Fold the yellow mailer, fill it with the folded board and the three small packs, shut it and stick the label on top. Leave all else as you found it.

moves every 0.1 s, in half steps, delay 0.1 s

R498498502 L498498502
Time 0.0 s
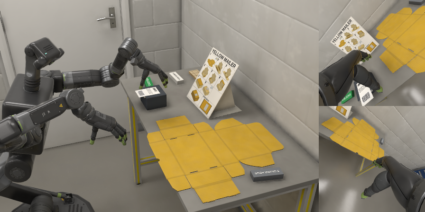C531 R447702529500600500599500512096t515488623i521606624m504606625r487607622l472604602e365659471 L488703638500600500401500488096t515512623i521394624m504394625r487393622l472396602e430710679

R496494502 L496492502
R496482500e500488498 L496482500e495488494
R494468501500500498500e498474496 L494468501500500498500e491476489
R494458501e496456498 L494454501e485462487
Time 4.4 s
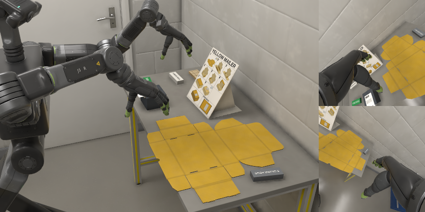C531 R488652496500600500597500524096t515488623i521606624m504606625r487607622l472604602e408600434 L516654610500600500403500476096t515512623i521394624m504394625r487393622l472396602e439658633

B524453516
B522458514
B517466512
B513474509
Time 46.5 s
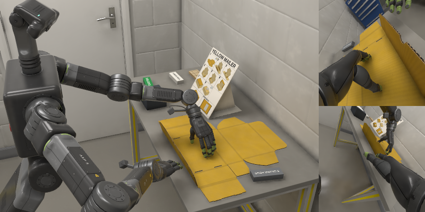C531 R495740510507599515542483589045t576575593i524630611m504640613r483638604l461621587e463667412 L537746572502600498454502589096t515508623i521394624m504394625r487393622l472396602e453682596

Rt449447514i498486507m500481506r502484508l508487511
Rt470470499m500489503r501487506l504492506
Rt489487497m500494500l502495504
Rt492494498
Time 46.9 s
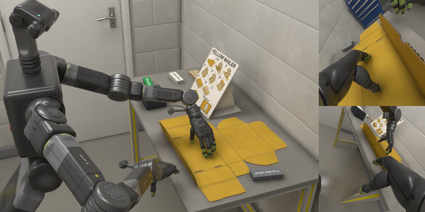C531 R495740510507599515542483589096t523494625i521607624m504609626r487612620l471605601e463667412 L537746572502600498454502589096t516508623i521394624m504394625r487393622l472396602e453682596

Rr500498500
hold
hold
Lm502506502
R502498500 Lt500491503i500502501m501506501r500503500l500502501
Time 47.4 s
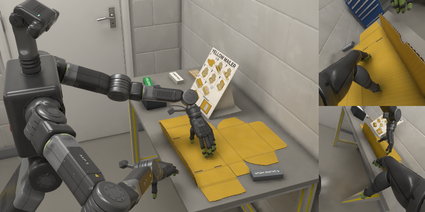C531 R495740510507599515542483589096t515488623i521606624m504606625r487607621l472604602e463667412 L537746572502600498454502589096t516509623i521394624m504394625r487393622l472396602e453682596

R506490495504498502500 L486518503507500507500t500485502i500508501m500509500r500508500l500506503
R511480489507496505500 L486514503507498507500t500483501i500511501m500513500r500512500l500508504
R514470483509496507500 L488508501t500486501i500512500r500512500
R516466480509496507500e499452490 L492502503505498506500t501487500i500512500m501515501r500512500l500505502
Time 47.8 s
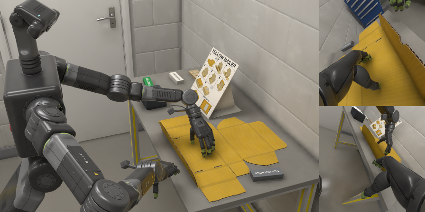C531 R497737508504598518541481589096t515488623i521606624m504606625r487607621l472604602e463664411 L537746572500600500453500589084t515499624i521404625m503397624r488404622l472403606e453683596

R516464480511496507500 L492498505t500495500i500512500m501514501r500511500l501508503e499498510
R516462480511496507500 L494492505504496504500t500496500i500506500m500514501r500505500l501510502
R518462478511496507500 L496484502502494502500t500499500i500501500m500500501r500502500l500507502
R520456478515494509500 L496476498502494502500t501482498i500508500m500502500r500501500
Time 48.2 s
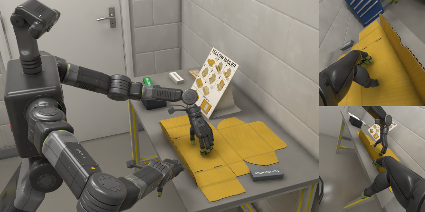C531 R501731504499597525540477589096t515488623i521606624m504606625r487607621l472604602e462656409 L536745572498600502452498588061t515490624i521415625m504413625r488415622l473413609e452684598

R522454476517494510500e472512485 L496472496500494502500t502468494i500516499m500506499
R524450474519494510500 L497470494500494502500t500503500i501500500m500503500r500501500
R527452471521492514500 L498464496500490500500t499513502i500496500m500506500r500504500l500503500
R534454473526488518500 L496460498500486500500t499519502i500492500m500501500r500501500l500500499
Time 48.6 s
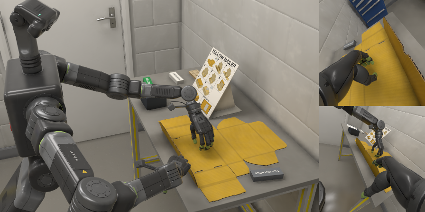C531 R505721499491593536538469587096t515488623i521606624m504606625r487607621l472604602e457657406 L536739571497600502448497585043t516477623i521422625m504415625r488416622l472414610e451684601

R534464479530492521500 L492456499500480500500
R529478487529498525500 L486454497498476498500i500498500
R521492490527504530500e511532513 L478458498496474496500r500499500
R517494492525506532500 L472460499496474496500
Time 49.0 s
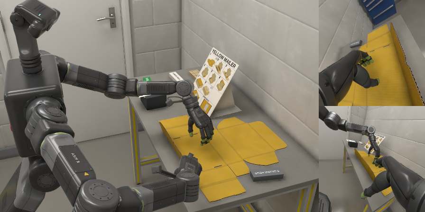C531 R512715495476581553540459582096t515488623i521606624m504606625r487607621l472604602e458660407 L535731570498600501436498577057t515489624i521417625m504417625r488417622l472414609e448686607

R515496493523508532500e505542514 L468464499496476498500
R518494496523508532500e504546516 L466464497498476498500
R516498496521508532500e502550518 L464470497498474496500
R516496498523508532500e500552518 L461474496496474496500
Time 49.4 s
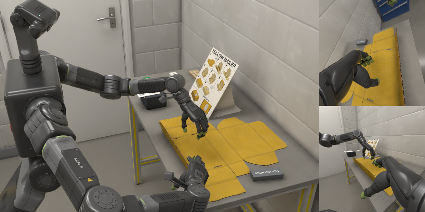C531 R515714495462564567554457572096t515488623i521606624m504606625r487607621l472604602e459668410 L529724570500600499424501565057t515489624i521417625m504417625r488417622l472414609e441691614

R514496501523508532500 L462480498496474496500
R514498503523508532500 L461486496496474498500
R514496503523508532500 L463488495498474498500
R512498503523508532500 L467494495498474496500e477516510
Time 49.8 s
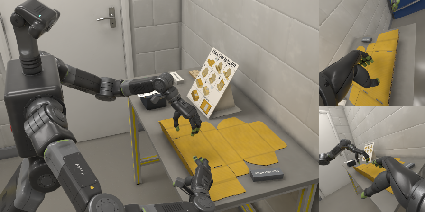C531 R518713495454543578567460562096t515488623i521606624m504606625r487607621l472604602e459678414 L521720569503600496413504549057t515489624i521417625m504417625r488417622l472414609e435696619

R511496505519508532500 L469498495500476496500
R511494507513510533500 L467498495500476496500
R511490507507514533500e484524505 L467498495500476496500
R513488509501516536500e480520498 L467498493499474494500
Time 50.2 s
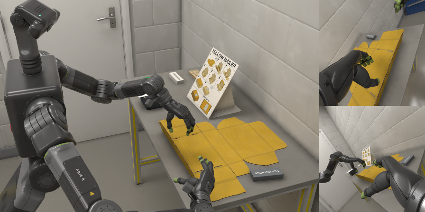C531 R521712496452523585579470553096t515488623i521606624m504606625r487607621l472604602e458686417 L515720568506600497406507533057t515489624i521417625m504417625r488417622l472414609e430700620

R513490509497516536500e482516498 L467500493499474494500
R513490511497516536500e484512498 L467502493500474496500
R515492511497516536500e486510499 L469498493500474496500
R517496510497516536500e488512499 L469500493500476496500
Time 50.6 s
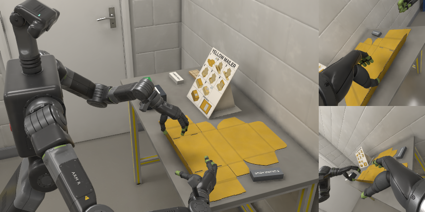C531 R524709498457512590590492544096t515488623i521606624m504606625r487607621l472604602e454690417 L509720566511599498402511516057t515489624i521417625m504417625r488417622l472414609e426704619

R517498510497516536500e490512501 L467500493500476496500
R517500510497516536500e492510501 L467498493499474494500
R519500510497516536500e494508503 L469498493499474494500
R521502510497516536500e498508504 L469500493502476496500
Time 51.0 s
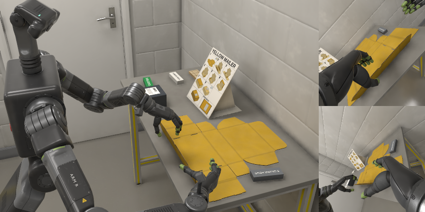C531 R528709500465504594593516534096t515488623i521606624m504606625r487607621l472604602e452692417 L503720565515599499401515498057t515489624i521417625m504417625r488417622l472414609e422709616

R523504510497516536500 L467498493502476496500
R525506510497516536500 L467498493500474496500
R525506512497516536500 L469500493500476496500
R525508514497516536500 L473500494500478496500
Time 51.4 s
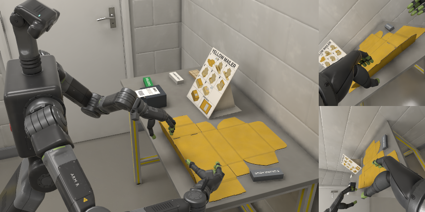C531 R534710501476497597589540523096t515488623i521606624m504606625r487607621l472604602e453691417 L497720563518598502403518481057t515489624i521417625m504417625r488417622l472414609e420713612

R523510512497514534500 L478500498500482496500
R523510510497514532500 L482498500500486498500
R517508508498510524500 L486498499500490500500
R511504507497508514500 L490498497500494500500
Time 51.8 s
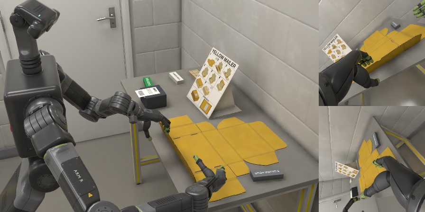C531 R539712504486494599579560514096t515488623i521606624m504606625r487607621l472604602e457687417 L493720562519598504407520470057t515489624i521417625m504417625r488417622l472414609e418715608

R504502504499504508500
R500498502
hold
hold
hold
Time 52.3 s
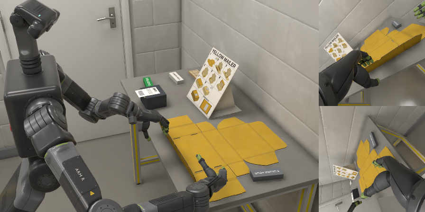C531 R540713504489494599576564512096t515488623i521606624m504606625r487607621l472604602e458686418 L492720562519598505407520468057t515489624i521417625m504417625r488417622l472414609e418716607

hold
hold
R496496502 L498498504
L496496504
R496496500
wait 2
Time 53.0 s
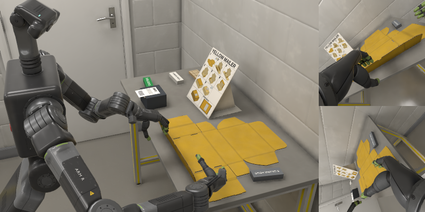C531 R540713504489494599576564512096t515488623i521606624m504606625r487607621l472604602e458686417 L492720562519598505407520468057t515489624i521417625m504417625r488417622l472414609e418716607

hold
B502500500
B512500500
B525500500
L508504503500500500500 B534500500
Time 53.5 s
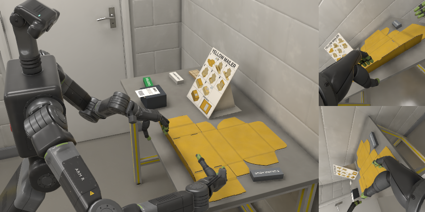C531 R540712504489494599576564512096t515488623i521606624m504606625r487607621l472604602e460686418 L492719562520598505407520468057t515489624i521417625m504417625r488417622l472414609e420716608

B534500500
B524500500
hold
hold
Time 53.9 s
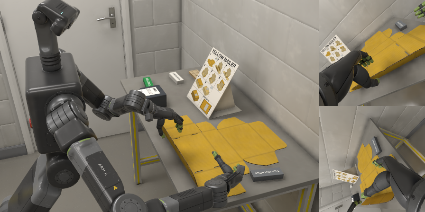C531 R556714509489494599575565512096t515488623i521606624m504606625r487607621l472604602e472686422 L508721567519598505407519468057t515489624i521417625m504417625r488417622l472414609e433716612

hold
hold
hold
hold
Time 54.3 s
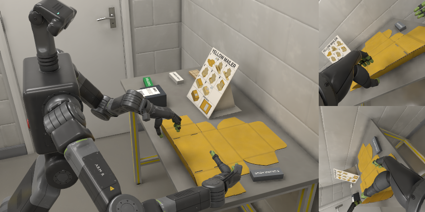C531 R553712508489494599576564512096t515488623i521606624m504606625r487607621l472604602e472686421 L505720566520598505407521468057t515489624i521417625m504417625r488417622l472414609e432716611

hold
hold
hold
R498496502498500502500 L496500500
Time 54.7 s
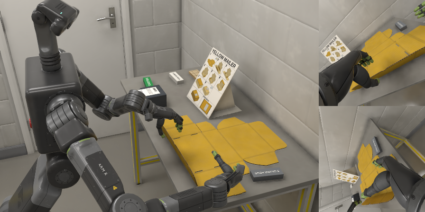C531 R554713509489494599576564512096t515488623i521606624m504606625r487607621l472604602e472686422 L506720567519598505407520468057t515489624i521417625m504417625r488417622l472414609e433716612

R504498504499500506500 L498502502
R511498507495502515500 L500508504
R515500511494502521500 L502512504
R521500514493504527500 L502516502502500498500
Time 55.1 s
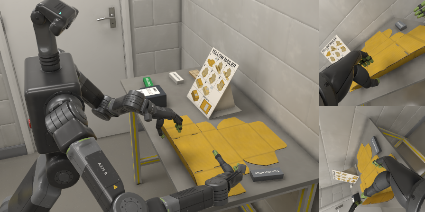C531 R555713509489495599573568511096t515488623i521606624m504606625r487607621l472604602e474685422 L506721567520598505407520468057t515489624i521417625m504417625r488417622l472414609e432716612

R524502516491504533500 L502520502
R527502513489504535500 L502522502
R529502513487504537500 L502524504500500498500
R531504513487504537500 L502524504
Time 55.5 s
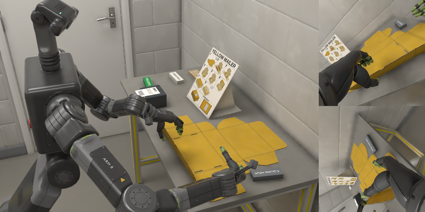C531 R560714512493499600557582505096t515488623i521606624m504606625r487607621l472604602e481680426 L507725567520598506408521468057t515489624i521417625m504417625r488417622l472414609e430717612

R531504513487504537500 L502524504502498498500
R532506515487504537500 L502524504
R532508515487504537500 L502524504502500498500
R532508515489504535500 L502522504
